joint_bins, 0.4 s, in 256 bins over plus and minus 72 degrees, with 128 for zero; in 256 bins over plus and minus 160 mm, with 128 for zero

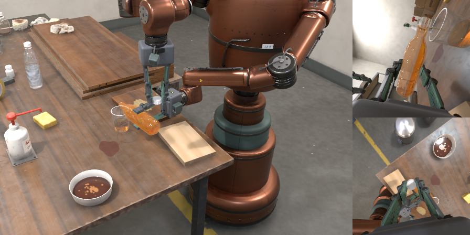R joints 87 54 -60 80 92 -102 -161, 700 -270 269, 0 0 -100, 44 -90 0, 28. L joints 72 -4 -86 76 149 63 13, 590 -364 111, 82 -57 0, -1 -2 -100, 54. Torso joints 366. Camera 1652 -14 857, -81 -17 -56, -21 98 2

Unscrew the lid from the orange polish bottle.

128 128 128 128 128 128 128 36 128 128 128 128 128 128 128 83 128
